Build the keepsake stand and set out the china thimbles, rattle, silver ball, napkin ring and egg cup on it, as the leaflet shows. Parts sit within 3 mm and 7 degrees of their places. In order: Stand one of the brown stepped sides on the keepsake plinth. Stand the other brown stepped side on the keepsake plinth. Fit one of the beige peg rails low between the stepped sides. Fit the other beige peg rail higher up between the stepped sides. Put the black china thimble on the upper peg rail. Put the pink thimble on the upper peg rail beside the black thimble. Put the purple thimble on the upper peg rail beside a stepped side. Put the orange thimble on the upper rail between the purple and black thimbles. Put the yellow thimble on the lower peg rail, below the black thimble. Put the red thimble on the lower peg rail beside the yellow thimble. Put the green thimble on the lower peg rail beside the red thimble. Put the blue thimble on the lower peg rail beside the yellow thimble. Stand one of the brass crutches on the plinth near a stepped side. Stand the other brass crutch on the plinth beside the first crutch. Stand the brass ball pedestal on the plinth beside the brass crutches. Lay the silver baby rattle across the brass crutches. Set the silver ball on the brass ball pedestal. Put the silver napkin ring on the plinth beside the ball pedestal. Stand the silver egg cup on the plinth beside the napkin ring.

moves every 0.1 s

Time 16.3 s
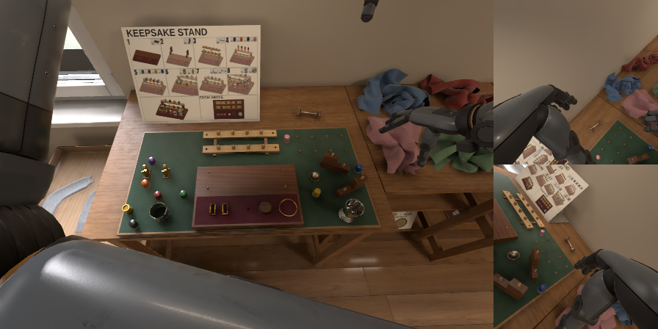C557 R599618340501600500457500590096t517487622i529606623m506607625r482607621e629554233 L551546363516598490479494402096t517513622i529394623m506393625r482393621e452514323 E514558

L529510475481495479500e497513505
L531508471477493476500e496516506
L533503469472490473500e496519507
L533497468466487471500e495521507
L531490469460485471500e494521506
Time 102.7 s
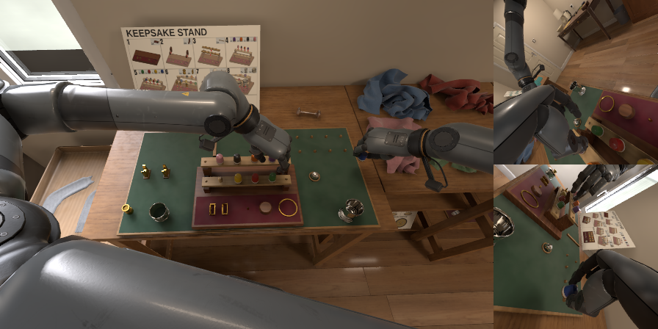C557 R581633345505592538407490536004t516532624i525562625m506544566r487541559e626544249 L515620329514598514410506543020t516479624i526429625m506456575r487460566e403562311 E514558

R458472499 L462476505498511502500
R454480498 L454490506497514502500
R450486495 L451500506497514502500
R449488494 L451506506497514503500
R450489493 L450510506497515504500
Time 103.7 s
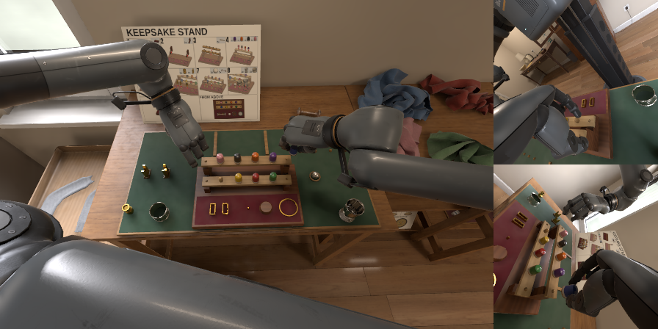C557 R528618338506593537407491537004t516532624i525562625m506545565r487542558e621554263 L463623335509600502442504582021t516479624i526428625m506456575r487460566e389548297 E514558

R447494490 L450517508498515504500
R447494490 L450517509499514504500
R447496490 L449519507500514504500
R447499490 L449520505500514504500
R448503489 L454517503500513504500
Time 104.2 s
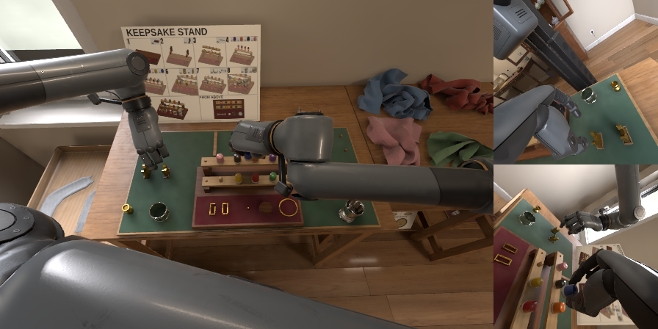C557 R499617332506593537407491537004t516532624i525562625m506545565r487542558e607567279 L436633338503600499465502594021t516480624i526428625m506456575r487460566e388550295 E514558

R449508487 L460515503500512504500
R459518488 L471513502500509503500
R473528490 L482511501500505502500
R486530494 L491507500
R495524497 L497502499500501501500
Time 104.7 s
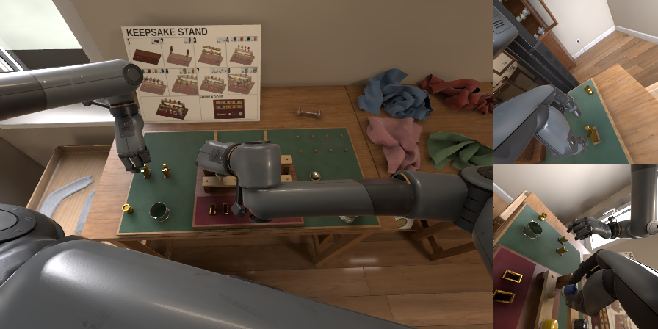C557 R483628328506593537407491537004t516532624i525562625m506545565r487542558e591580286 L425638339500600499476501597021t516480624i526428625m506456575r487460566e387552294 E514558

R499514499e498506497
L500500500
R500501500
hold
hold
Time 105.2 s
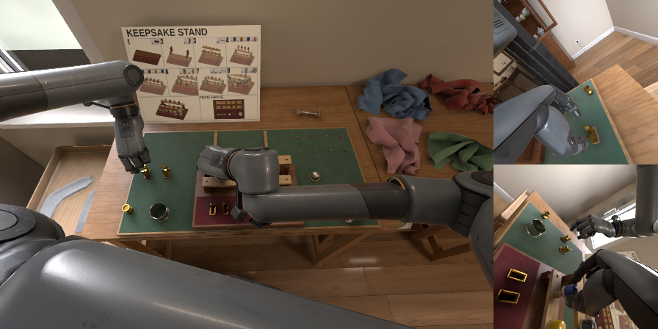C557 R482631327506593538407491536004t516532624i525562625m506545565r487542558e590582285 L424638339500600499476501597021t516480624i526428625m506456575r487460566e387552294 E514558

R501501500501500500500 L501505499500499500500
R502503500 L501512499500498500500
R502504500 L500517499500498500500
R501505500 L500519499500498500500t500497500e503506504
R501508500 L500516499t501494500i500504500
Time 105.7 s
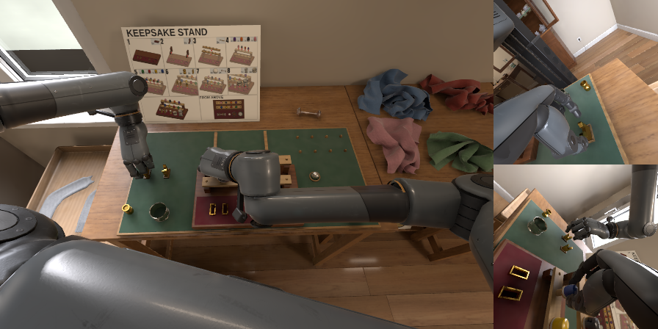C557 R483633328506592538407491536004t516532624i525562625m506545565r487542558e591583284 L425646338500600498473501596019t516478624i526428625m506456575r487460566e388555296 E514558

R501512500t502506498i499494498 L501511500
R500512500t501502499i500498499 L500506500t500495500i500504500
R500509499t500499500i500501500 L500502500t500496500i500504500
Rt500499500i500501500 Lt500496500i500504500
R500501500t500498500i500502500 Lt500501500i500504500
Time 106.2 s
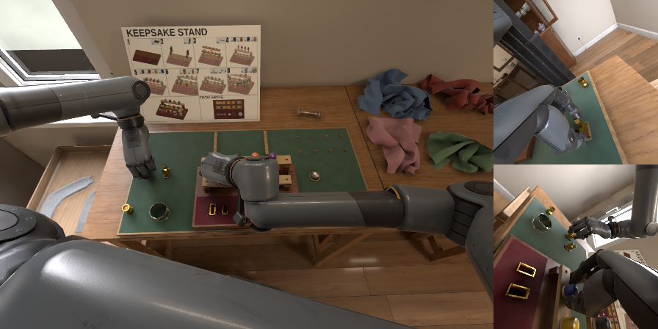C557 R483638327506592538407490536007t516530624i525563625m506545565r487542558e590586282 L425648339500600499473501596010t517472624i525435625m506456575r487460566e389556296 E514558

Rt500498500i500502500 Lt500499500i500499500
Rt500495500i500504500m500500501 Lt501495499i500503499m500500499
Rt500493500i500505500m500499505r500499504 Lt501492498i500505498m500500497r500500497
Rt500495500m500500506r500498506
Rm500500506r500499506 Lt500493498i499506498m500500497r500500497
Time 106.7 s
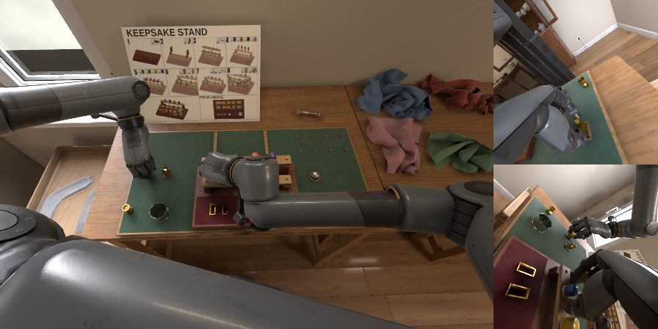C557 R483638328506592538407490536016t516524624i525569625m506544570r487541563e590586282 L425648338500600499473501596008t517471623i525435624m506456572r487460564e389556296 E514558

R500493500m500500505r500499504 Lt501491498i499509498m500500497r500500497
R500484500r500500503 Lm500500497r500500497
R500472501t501500500 L500493500t502491498m500500497r500500497
R501462502500501500500t501503500i500499500m500500501e503479511 L501485500m500500497r500500497
R507461508498506500500t501502500e505477511 L506475497i499509497m500500497
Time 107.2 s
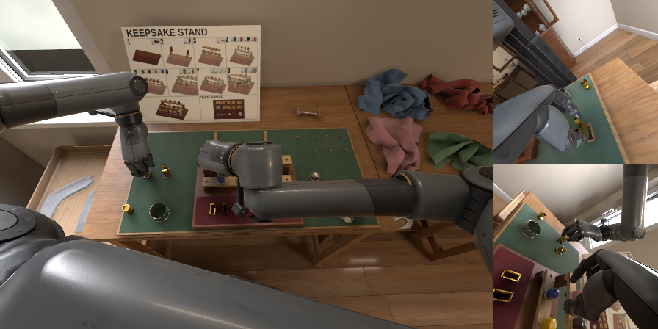C557 R483624328506592538408490538015t517525624i525569625m506544574r487540567e591580285 L425644338500600499473501596008t516471623i525436625m506456567r487460559e388555296 E514558

R516464516496511501500t501506499i500496499m500500499r500500499e507479507 L512468493m500500497r500499498
R522476522495514501500t500503500i500497500m500500501r500499500 L525473486
R525489527495516501500t500502500i500499500m500499500r500499500 L539484478t502490498m500499498r500499499
R527498528494518502500t499499501i500501501m500500501r500500501 L545494473
R527502528494518502500t499500500i500499500 L545498472m500499499r500499499
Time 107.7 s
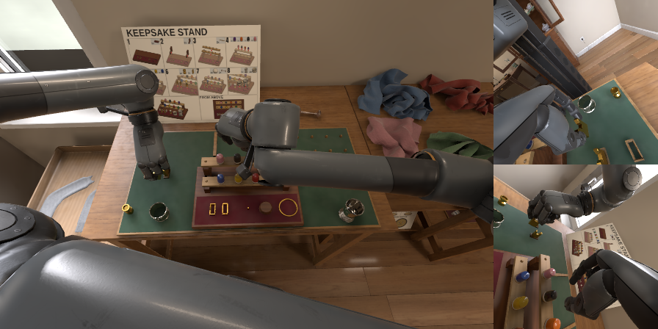C557 R496616341513596525423493564011t517528624i525567625m506544575r487540567e595574286 L443634328499600499474501596008t516471623i525436624m506455564r487459557e387549294 E514558

R527506528495518502500t500505499i500495499m500500499r500501499 L545501472
R525508527496518503500t500501500i500498500m500499500r500500499 L546503473499501500500
R526508528496518503500t500499500m500499500r500499500 L546504474e510513514
R526508528495517503500m500500501r500500501 L546503475
R526509528496517504500e500500500 L542503478500500499500
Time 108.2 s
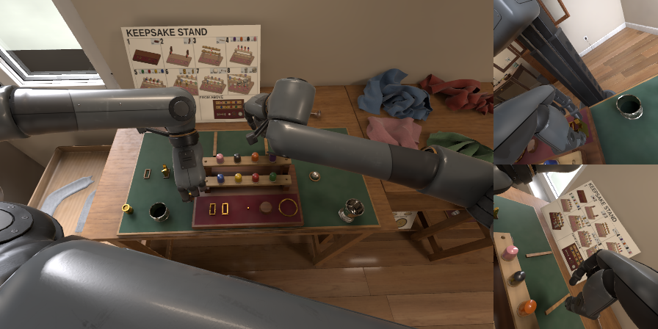C557 R510621356513598511449497586009t517528623i525564625m506543575r487540567e595576285 L468636314499600498475501597008t516471623i525436624m506455564r487458557e392556300 E514558

R526510528496518504500 L537503480
R527510527497518504500 L527504485
R527510526497517505500 L518505490
R527510526497517505500 L509504495
R526511526497517505500
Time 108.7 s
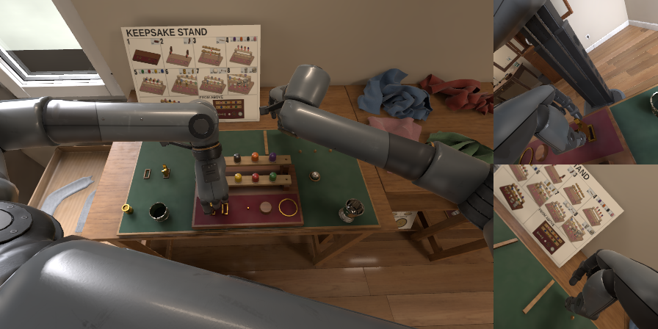C557 R524626370506600501480500598009t517528623i525564625m506544575r487540567e594577285 L479638308499600498475501597008t516471623i525436624m506455564r487458557e397563305 E514558

R527511527498518505500
R527511526499518505500
R527512526499518505500
R527513526499517506500e491501505
R526512526500517506500
